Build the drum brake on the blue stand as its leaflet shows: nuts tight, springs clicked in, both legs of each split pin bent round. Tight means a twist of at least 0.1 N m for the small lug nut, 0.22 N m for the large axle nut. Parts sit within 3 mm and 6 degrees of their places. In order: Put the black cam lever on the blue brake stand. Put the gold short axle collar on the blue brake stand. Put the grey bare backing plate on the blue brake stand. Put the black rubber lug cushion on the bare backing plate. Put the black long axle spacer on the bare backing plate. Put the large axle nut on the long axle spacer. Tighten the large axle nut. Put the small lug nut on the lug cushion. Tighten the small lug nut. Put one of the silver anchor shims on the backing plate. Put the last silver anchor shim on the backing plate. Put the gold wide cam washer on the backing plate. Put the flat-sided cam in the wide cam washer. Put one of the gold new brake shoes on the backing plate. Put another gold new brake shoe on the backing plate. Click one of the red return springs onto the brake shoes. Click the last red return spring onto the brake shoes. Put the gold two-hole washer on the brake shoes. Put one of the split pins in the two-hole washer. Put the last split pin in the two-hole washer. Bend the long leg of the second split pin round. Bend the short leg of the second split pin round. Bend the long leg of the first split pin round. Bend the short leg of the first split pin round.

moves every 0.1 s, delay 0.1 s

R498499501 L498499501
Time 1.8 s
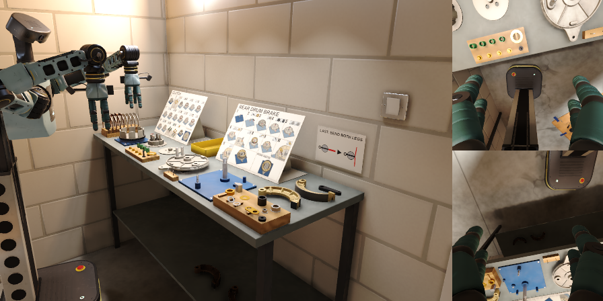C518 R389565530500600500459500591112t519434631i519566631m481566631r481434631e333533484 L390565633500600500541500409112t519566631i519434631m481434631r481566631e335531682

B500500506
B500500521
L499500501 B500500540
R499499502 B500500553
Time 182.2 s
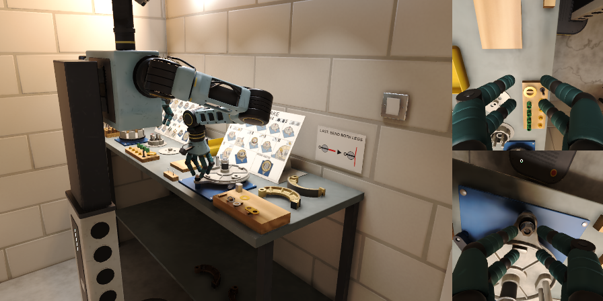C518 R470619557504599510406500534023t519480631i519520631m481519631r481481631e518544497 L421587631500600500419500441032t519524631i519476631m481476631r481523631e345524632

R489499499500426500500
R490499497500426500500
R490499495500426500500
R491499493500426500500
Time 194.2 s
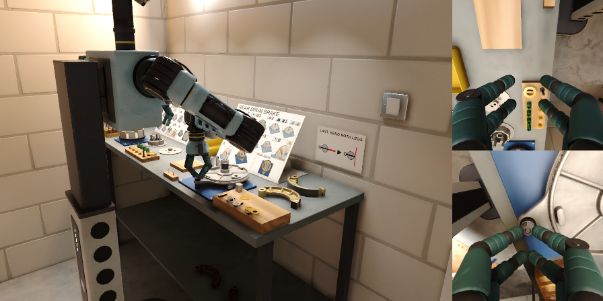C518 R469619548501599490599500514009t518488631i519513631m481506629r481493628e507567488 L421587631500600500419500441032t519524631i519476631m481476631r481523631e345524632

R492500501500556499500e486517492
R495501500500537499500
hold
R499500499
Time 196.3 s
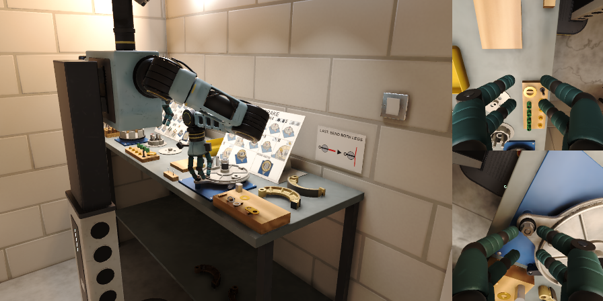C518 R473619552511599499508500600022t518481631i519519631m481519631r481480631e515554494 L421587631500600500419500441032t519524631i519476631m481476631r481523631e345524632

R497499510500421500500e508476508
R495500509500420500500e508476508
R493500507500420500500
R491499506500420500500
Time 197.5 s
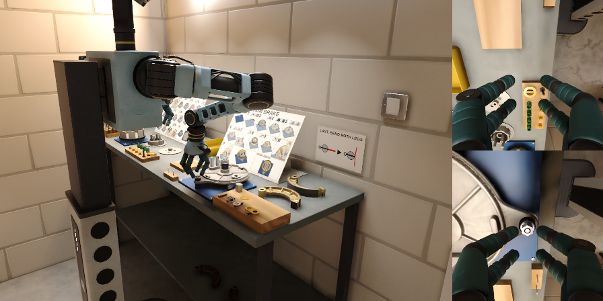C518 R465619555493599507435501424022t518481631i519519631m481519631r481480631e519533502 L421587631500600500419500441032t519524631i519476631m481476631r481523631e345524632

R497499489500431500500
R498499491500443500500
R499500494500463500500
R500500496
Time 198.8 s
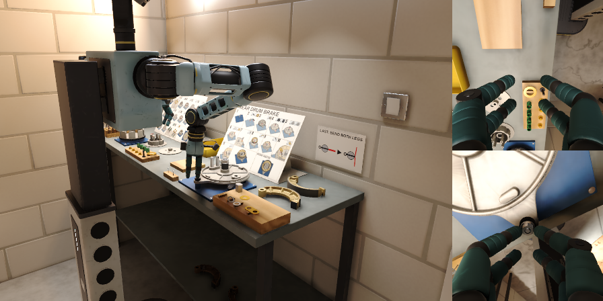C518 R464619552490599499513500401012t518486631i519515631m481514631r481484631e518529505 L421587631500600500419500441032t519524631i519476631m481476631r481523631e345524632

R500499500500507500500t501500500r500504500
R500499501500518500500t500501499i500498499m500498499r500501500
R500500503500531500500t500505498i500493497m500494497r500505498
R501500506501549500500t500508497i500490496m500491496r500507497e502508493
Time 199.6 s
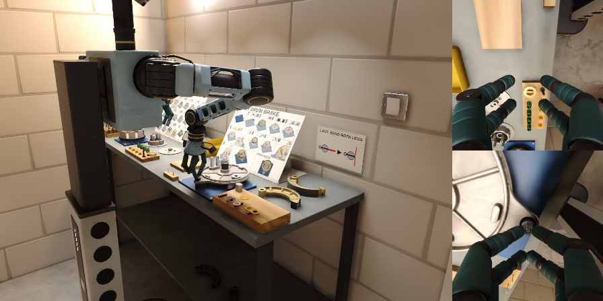C518 R465619556493599507432500427009t518488631i519513631m481505628r481491629e519534502 L421587631500600500419500441032t519524631i519476631m481476631r481523631e345524632

R509500504501578500500
R510500501501579500500
R511500499501578500500
R510501497501578500500
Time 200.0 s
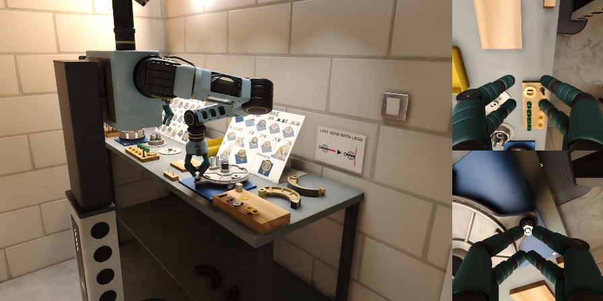C518 R469619557502599510401500514008t518488631i519513631m481505628r481491629e518541498 L421587631500600500419500441032t519524631i519476631m481476631r481523631e345524632

R510501495501578500500t500505498i500493498m500499500r500501500e496521492
R509501492501579500500e495520493
R507500491501579500500
R505501489500579500500
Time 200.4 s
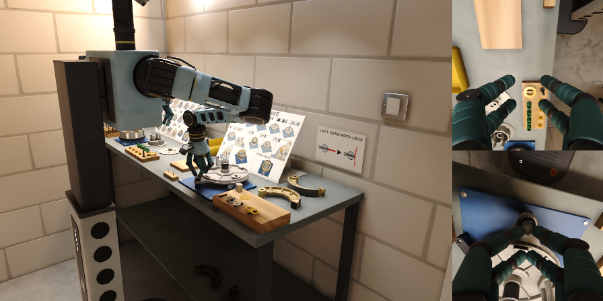C518 R472619555508599507437500578009t518488631i519513631m481505629r481491629e517547496 L421587631500600500419500441032t519524631i519476631m481476631r481523631e345524632

R503501488500578500500
R501501488500578500500
R499501488500578500500e491523492
R496501488500578499500e490523492
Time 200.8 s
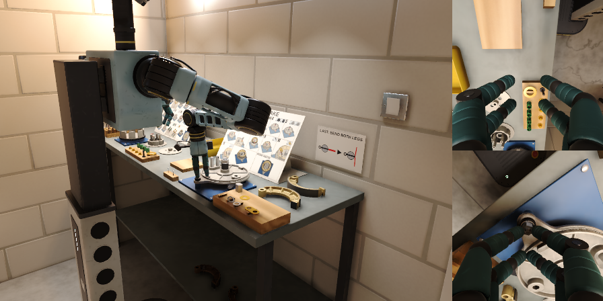C518 R473619551509600497528500596009t518488631i519513631m481505629r481491629e514555493 L421587631500600500419500441032t519524631i519476631m481476631r481523631e345524632

R494501489500577499500e489522492
R493501491500568499500
R494501493500556500500
R496501495500537500500
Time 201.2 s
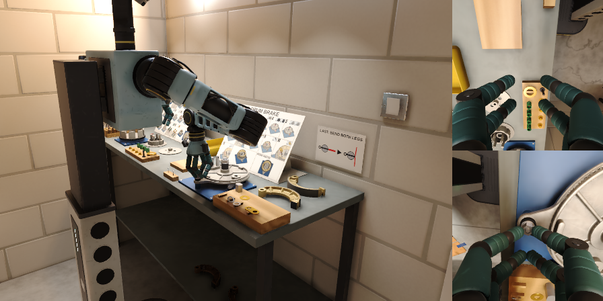C518 R471619549505599491585500553008t518488631i519513631m481505629r481491629e511562490 L421587631500600500419500441032t519524631i519476631m481476631r481523631e345524632

hold
hold
hold
hold
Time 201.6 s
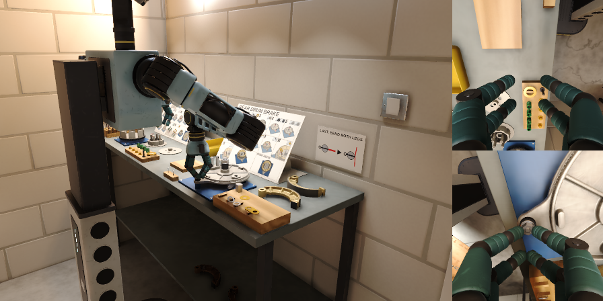C518 R470619548504599491590500543008t518488631i519513631m481505629r481491629e510563489 L421587631500600500419500441032t519524631i519476631m481476631r481523631e345524632

hold
R500501499500497500500t500502500i500497499m500499500r500501500
R500501499500494500500t499500500i500501500m500499500r500499500
R502501500500482500500t500498500i500502500m500502500r500498500
R503500501500470500500t500496500i500504500m500505500r500496500
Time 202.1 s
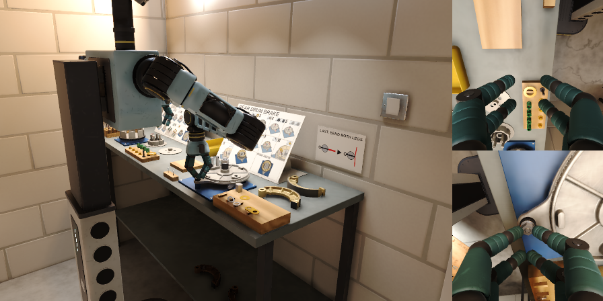C518 R471619549505599491586500552012t518486631i519515631m481506629r481490629e510563490 L421587631500600500419500441032t519524631i519476631m481476631r481523631e345524632

R504500503500455500500t501494500i500506500m500510501r500494501
R505499505500446500500t501494500m500510502r500493501e510482509
R504499506500440500500t500497500i500503500m500509502e511479510
R504499507500439500500t500499500r500496501e510479509
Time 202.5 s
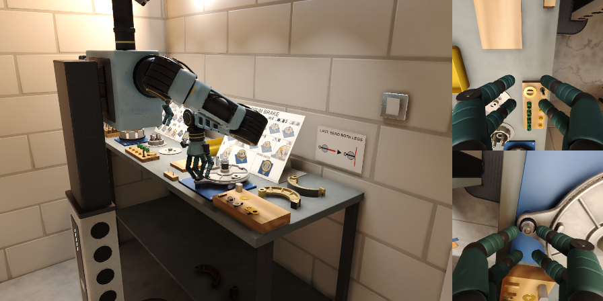C518 R472619551510599496543500590023t518480631i519520631m481517631r481483630e513558492 L421587631499600500419500441032t519524631i519476631m481476631r481523631e345524632

R502499507500444500500r500497501e508481508
R502500506500451500500m500502500
R501500503500467500500
R500500501500482500500m500501500
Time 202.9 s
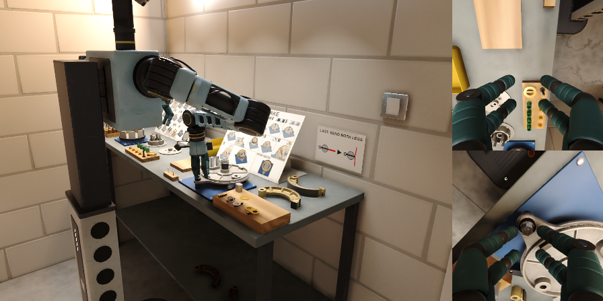C518 R473619553511599500497500600023t518480631i519520631m481519631r481481631e515553494 L421587631500600500419500441032t519524631i519476631m481476631r481523631e345524632

R500500499500493500500
hold
R500499499
hold
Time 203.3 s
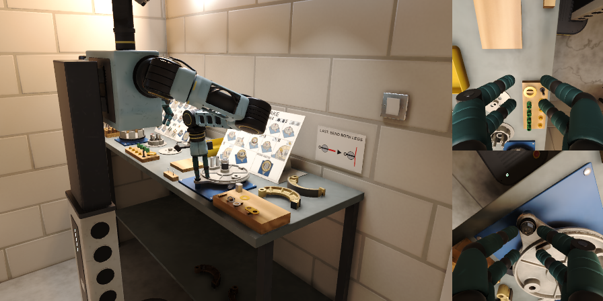C518 R473619553511599501491500600023t518480631i519520631m481519631r481481631e515552494 L421587631500600500419500441032t519524631i519476631m481476631r481523631e345524632

Rt500505500i500495500m500496500r500505500
hold
Rt500505500i500495500m500496500
Rt500505500i500495500m500496500r500505500
Rt500505500i500495500m500496500r500505500
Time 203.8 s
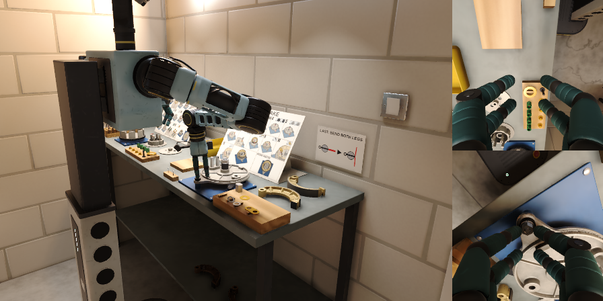C518 R473619553511599501491500600011t518487631i519514631m481514631r481487631e515552494 L421587631500600500419500441032t519524631i519476631m481476631r481523631e345524632

Rt501500500i500495500m500496500
Rt500499499i500500499m500496500r500505500
Ri500500499m500496500r500505500
Rm500496500r500505500
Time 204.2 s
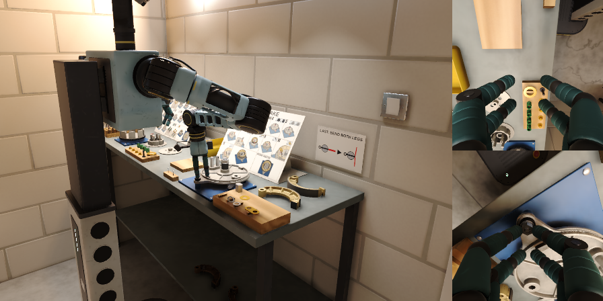C518 R473619553511599501491500600012t519485631i519514631m481510631r481493631e515552494 L421587631500600500419500441032t519524631i519476631m481476631r481523631e345524632

Rm500496500r500504500
Rm500496500
Rt500503499i500495498m500495498r500505498
Rt500510496i500483493m500485492r500516491
Rt500517492i500474486m500475484r500525483
Rt500517491i500472484m500473482r500527481
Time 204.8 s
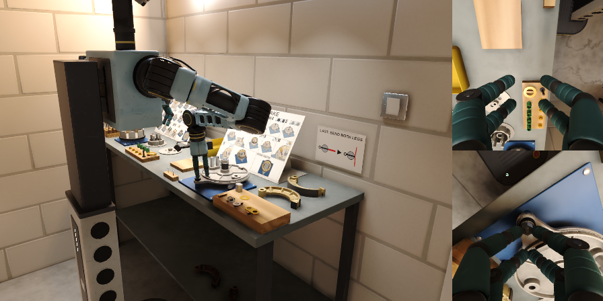C518 R473619553511599501491500600007t518488630i519512630m481506630r481495631e515552494 L421587631500600500419500441032t519524631i519476631m481476631r481523631e345524632

Rt500512495i500480489m500478487r500522486
Ri500483491m500477487r500523486
R500502497500504500500t500511495i500481490m500476485r500524485
R500502497500509500500i500480489r500525484
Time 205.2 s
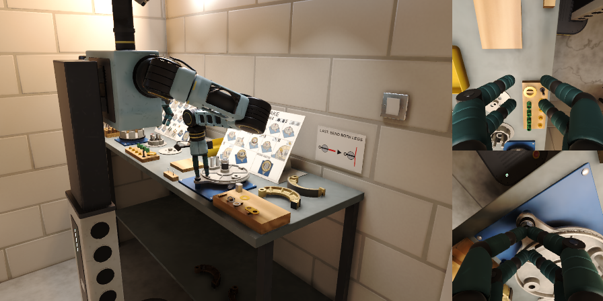C518 R473619553510599501492500600000t518492628i519506628m481506630r481496630e515552494 L421587631500600500419500441032t519524631i519476631m481476631r481523631e345524632

R500502495500519500500t500512494i500479488m500474483r500526483
R499502494500529500500
R499504492500542500500
R497507490500552499500
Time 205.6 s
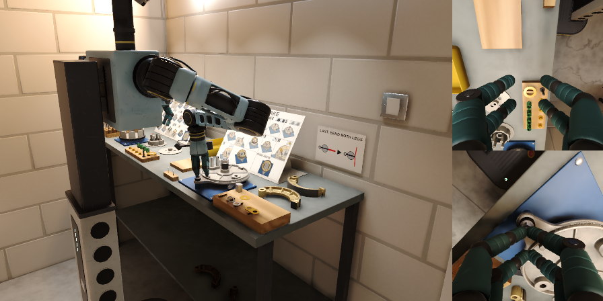C518 R473619552510600498519500598000t518492628i519506628m481506630r481496630e514555493 L421587631500600500419500441032t519524631i519476631m481476631r481523631e345524632

R496507490500558499500e491519494
R495507490500559499500
R494507492499556500500
R494507493499552500500
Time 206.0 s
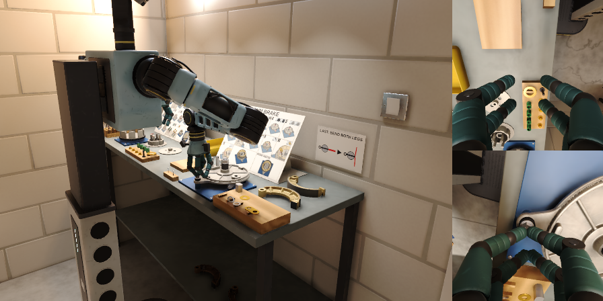C518 R472619549507600494572499569000t518492628i519506628m481506630r481496630e512560491 L421587631500600500419500441032t519524631i519476631m481476631r481523631e345524632

R494507494499547500500
R494507495499542500500
R494507496499537500500
R494507496499532500500e493510497
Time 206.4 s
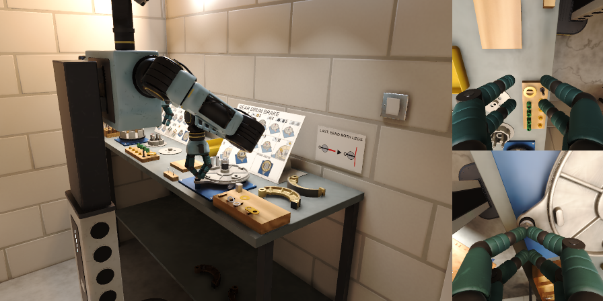C518 R470619548503600491596500528000t518492628i519506628m481506630r481496630e509565488 L421587631500600500419500441032t519524631i519476631m481476631r481523631e345524632

R495507497499526500500
R496507497499520500500
hold
R498507498498507500500
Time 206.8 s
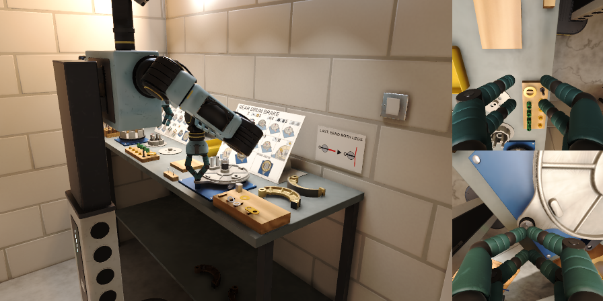C518 R469619548500600491600500504000t518492628i519506628m481506630r481496630e508567487 L421587631500600500419500441032t519524631i519476631m481476631r481523631e345524632

hold
hold
hold
R500500499500500500500
hold
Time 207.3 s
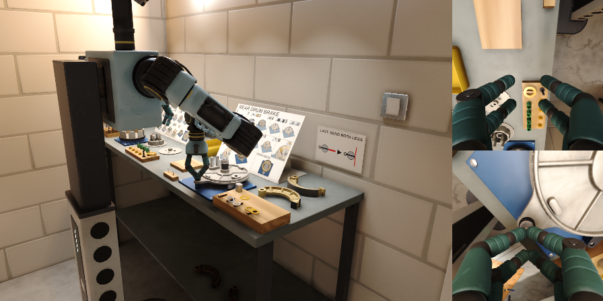C518 R469619548500600491600500502000t517492628i519506628m481506630r481496630e508567488 L421587631500600500419500441032t519524631i519476631m481476631r481523631e345524632

hold
hold
R500500499500500500500
hold
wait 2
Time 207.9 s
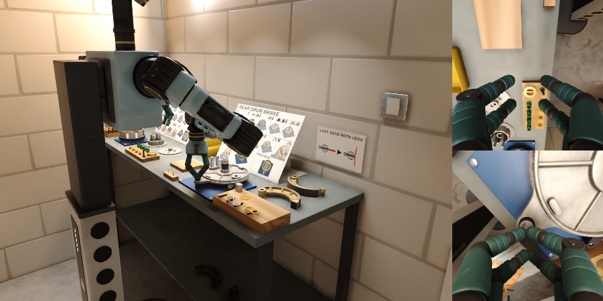C518 R469619548500600491600500503000t518491628i519506628m481506630r481496630e508567487 L421587631500600500419500441032t519524631i519476631m481476631r481523631e345524632

Ri500479487r500527482
Rt501511495i500482490m500478486r500522486
Rt501501499i500496497m500493495r500507495
Rt501491502i500510502m500509500r500489500
R499500499t501488503i500515503m500514501r500484501
Rt501487503i500515503
hold
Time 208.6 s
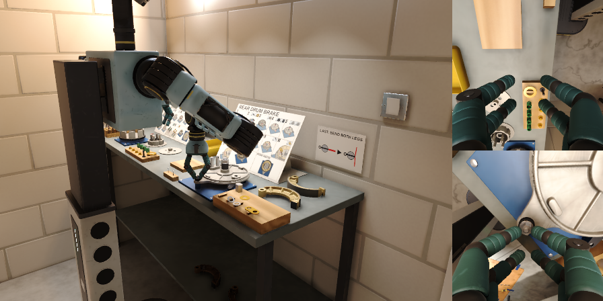C518 R469619548500600491600500502020t519481631i519517631m481517631r481483631e508567487 L421587631500600500419500441032t519524631i519476631m481476631r481523631e345524632

Rt500498500i500503500
Rt500501500i500501500
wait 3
R500503498499498500500t500501500i500499500m500499500r500501500
R500506497498495500500
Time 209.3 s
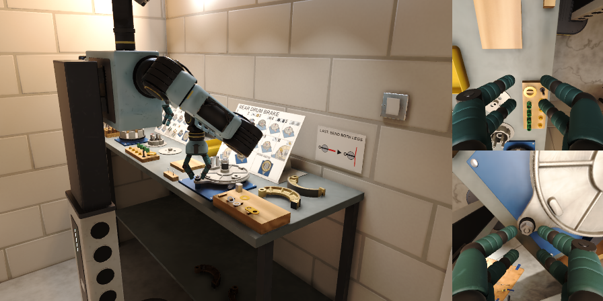C518 R469619548500600490600500503024t519480631i519520631m481520631r481480631e508567488 L421587631500600500419500441032t519524631i519476631m481476631r481523631e345524632

R501506498498484500500
R503504499499471500500
R506503501500457500500
R507503501500446501500
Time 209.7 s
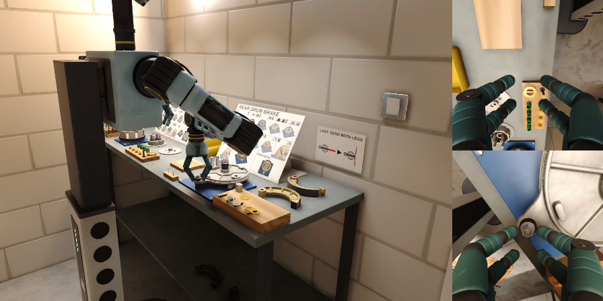C518 R470621548504599490594500535023t519480631i519520631m481519631r481481631e509566489 L421587631500600500419500441032t519524631i519476631m481476631r481523631e345524632

R507504503499441501500e511482509
R507503504499439501500e511481510
R505502505499443500500e510482510
R504501505500451500500e508484508
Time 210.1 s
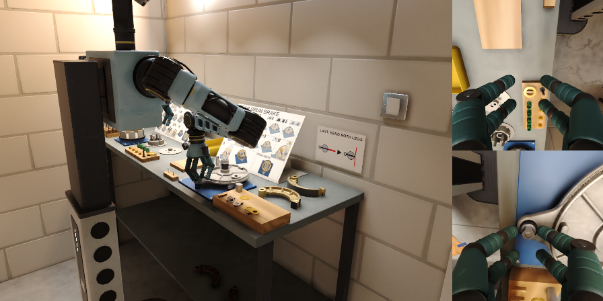C518 R472622550508599493560501580023t519480631i519519631m481519631r481481631e512560492 L421587631499600500419500441032t519524631i519476631m481476631r481523631e345524632

R502501503500466500500
hold
Rm500501500
hold
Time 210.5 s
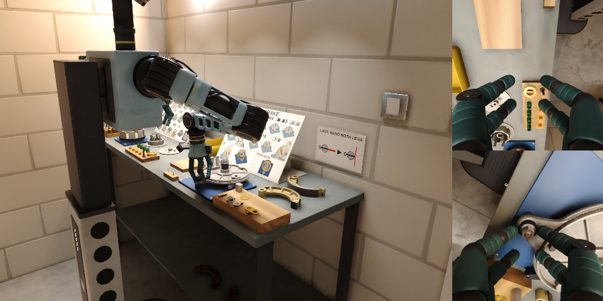C518 R473622551510599496533501594023t519480631i519520631m481518630r481481631e513557493 L421587631500600500419500441032t519524631i519476631m481476631r481523631e345524632

hold
Rm500503501
R499500499500499500500i500500501
R499498500500497501500m500504501
R500496500500495501500
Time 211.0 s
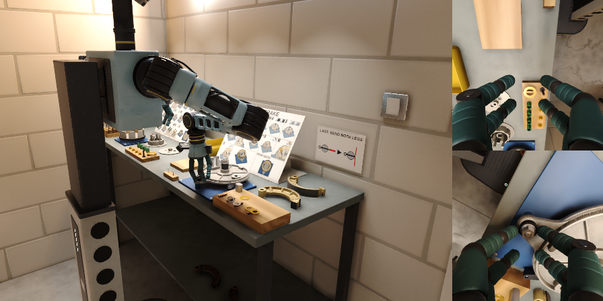C518 R472621551510599496531501595024t519480631i519520632m481518631r481481631e513557493 L421587631500600500419500441032t519524631i519476631m481476631r481523631e345524632

R500495501500494501500i500499500m500504501
R500496500501495500500
Rm500499500
hold
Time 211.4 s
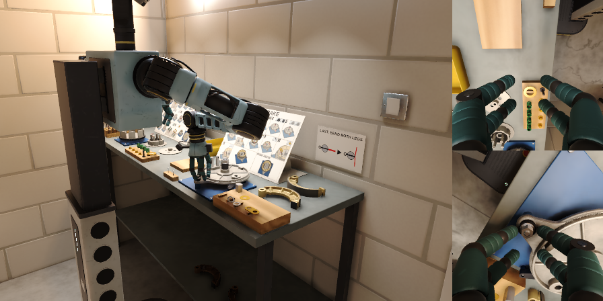C518 R473620551510599497526500596023t519480631i519520631m481521631r481481631e514556493 L421587631500600500419500441032t519524631i519476631m481476631r481523631e345524632

hold
R500499499t500505500i500494500m500495500r500505500
Rm500495500
Rt500505500i500494500m500495500r500505500
Rt500505500i500494500m500495500r500505500
